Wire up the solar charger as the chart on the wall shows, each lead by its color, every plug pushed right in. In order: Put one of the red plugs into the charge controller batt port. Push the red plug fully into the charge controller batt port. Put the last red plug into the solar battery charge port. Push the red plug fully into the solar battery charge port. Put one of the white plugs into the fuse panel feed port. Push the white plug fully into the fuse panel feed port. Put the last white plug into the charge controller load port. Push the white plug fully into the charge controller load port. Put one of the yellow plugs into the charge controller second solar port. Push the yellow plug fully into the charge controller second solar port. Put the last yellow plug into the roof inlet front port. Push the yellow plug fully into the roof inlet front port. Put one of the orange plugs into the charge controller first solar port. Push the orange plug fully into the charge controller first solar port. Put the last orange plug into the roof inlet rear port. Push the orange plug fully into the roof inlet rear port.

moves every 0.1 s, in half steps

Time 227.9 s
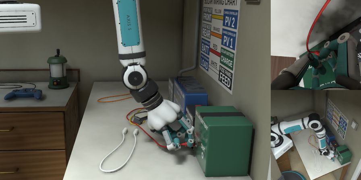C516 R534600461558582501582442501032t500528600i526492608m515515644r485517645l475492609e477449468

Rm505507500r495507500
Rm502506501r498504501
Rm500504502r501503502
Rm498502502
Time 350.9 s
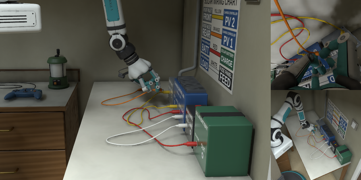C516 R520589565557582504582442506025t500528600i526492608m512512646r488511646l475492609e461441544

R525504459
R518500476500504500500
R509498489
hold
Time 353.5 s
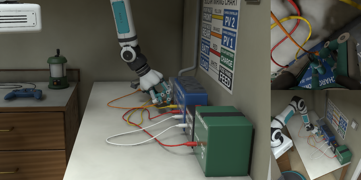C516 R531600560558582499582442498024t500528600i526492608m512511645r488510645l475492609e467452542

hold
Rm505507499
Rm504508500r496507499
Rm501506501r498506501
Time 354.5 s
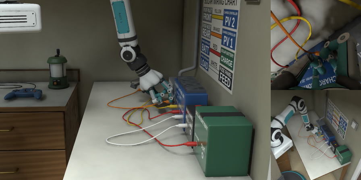C516 R531600560558582499582442498039t500528600i526492608m516521646r484521646l475492609e467452542

R482502497500494500500
R468504497501488502500
R477502499
hold
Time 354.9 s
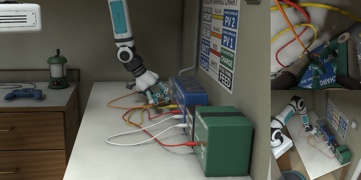C516 R526601560557582502582443503038t500528600i526492608m516521646r484521646l475492609e467451542

R499498498
hold
Rm495494501r505494501
hold
Rm495494500r505494500
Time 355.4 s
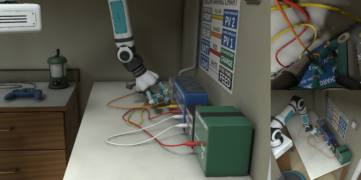C516 R526600560557582502582443503032t500528600i526492608m513518647r487518648l475492609e467451542

Rm495494500r505493500
Rm495494499r505494499
Rm495494499r506493499
Rm494494499r507493498
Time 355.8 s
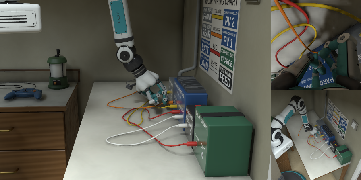C516 R526600560557582502582443503022t500528600i526492608m509512648r491511648l475492609e467451542

Rm493494498r508493497
Rm491493496r509493495
R497500497m490494494r509495494
Rm490496494r508500496
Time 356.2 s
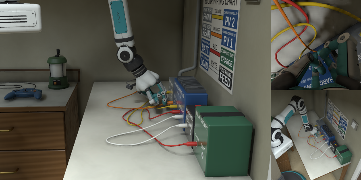C516 R527600560557582502582443503018t500528600i526492608m508509648r492508648l475492609e467451542

hold
hold
R505498496500498500500
R515496495
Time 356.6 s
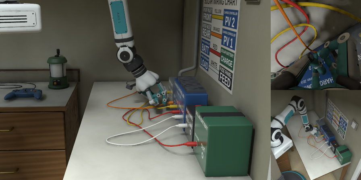C516 R527601560557582502582443503019t500528600i526492608m508509647r492509647l475492609e467452542

R524492495
R527490498501500498500m499504500r502505501
R529490500m498511502r503511503
R529490500m497519505r502519506
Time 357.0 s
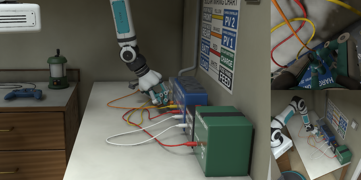C516 R530600560557582502582443504014t500528600i526492608m509502643r492501643l475492609e468452541

R525488499m500522508r500522508
R521490500
R502498499m499522507r500522507
R489504499
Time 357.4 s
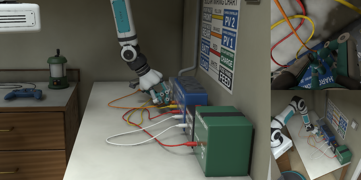C516 R529599560557582502582443504019t500528600i526492608m510507646r491507646l475492609e468451541

R494504500
R502500499
Rm494492497r505493498
Rr506490497
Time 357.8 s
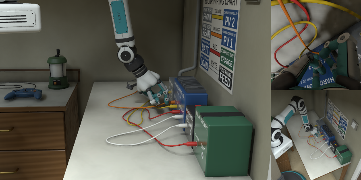C516 R528600560557582502582443504026t500528600i526492608m510514648r490514648l475492609e467451541

Rm502504500r498504499
Rm502509500r499509500
Rm500510500r501511500
Rm498511500r502511500
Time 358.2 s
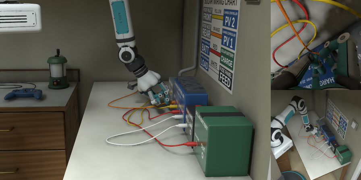C516 R528600560557582502582443503026t500528600i526492608m511514646r489514646l475492609e467452541

Rm498513500r502513500
Rm499516502r500514501
hold
Rm503504504r496499503
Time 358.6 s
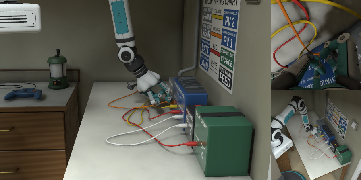C516 R528600560558582502582442503040t500528600i526492608m511525647r489527647l475492609e467452541

Rm506498503r495494502
Rm505496500r496495500
Rr499499498
Rm501500498
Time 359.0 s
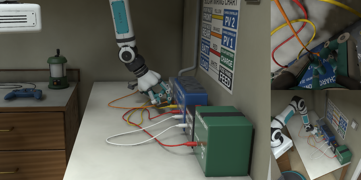C516 R529600560558582502582442503040t500528600i526492608m516523648r484522647l475492609e467452541

Rr499501499
R499496498m500500499
R497490497
R491482498
R485472507
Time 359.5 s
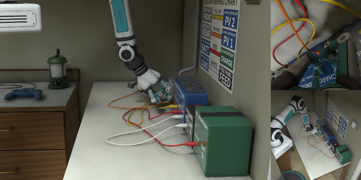C516 R528598560558582503581442503040t500528600i526492608m516523647r483523647l475492609e467450541

R478464517500498500500
R474464537500492500500
R469470557500488500500
R467480579500486500500
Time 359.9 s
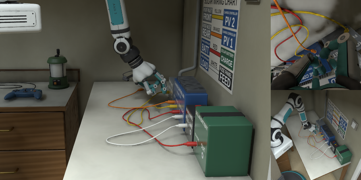C516 R523591568558581505581442507040t500528600i526492608m516523647r483523647l475492609e461444545

R468486595500484500500
R470492603501482502500
R471494605501482502500
R473496604500482500500
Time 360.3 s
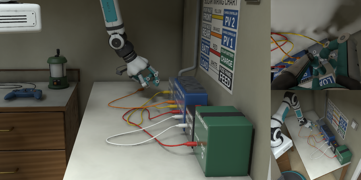C516 R516590590556582512580443518040t500528600i526492608m516523647r483523647l475492609e454444554

R475500606502480499500
R477506605502480499500
R482508606500482500500
R482510608500482500500
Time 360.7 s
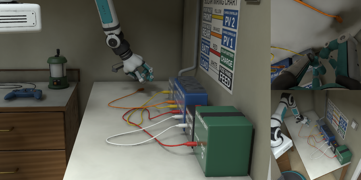C516 R511591614554582519577442529040t500528600i526492608m516523647r483523647l475492609e447450562

R484510605502480501500
R487510594502482499500
R490508578502486499500
R492504557502490499500
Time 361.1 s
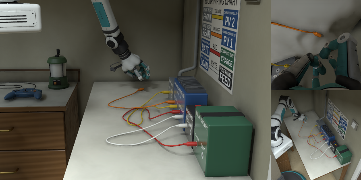C516 R508594635551582526573442538040t500528600i526492608m516523647r483523647l475492609e443460568

R494500535500492500500
R496500516
hold
hold
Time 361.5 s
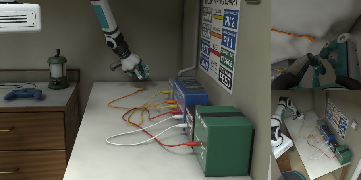C516 R507595640550582528571443540040t500528600i526492608m516523647r483523647l475492609e442463569

hold
hold
R492510494502498501500
R486526489
R480542483500496500500
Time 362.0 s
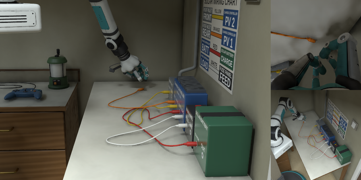C516 R506597639549582529571443540040t500528600i526492608m516523647r483523647l475492609e443464569

R476552482
R481550487500496500500
R489540491
R494524493502498499500
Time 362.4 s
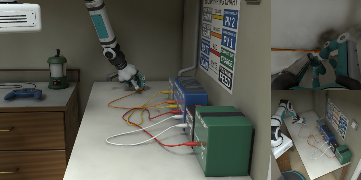C516 R503608637549582530570443543040t500528600i526492608m516523647r483523647l475492609e442472570

R496514495
R499506496
hold
hold
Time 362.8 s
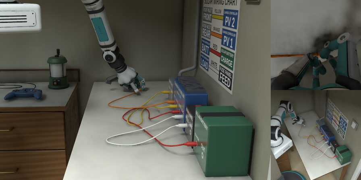C516 R502610637549582531570442543040t500528600i526492608m516523647r483523647l475492609e442474570

Rm495493500r505493500
hold
Rm495493500r505493500
Rm496494499r504495499
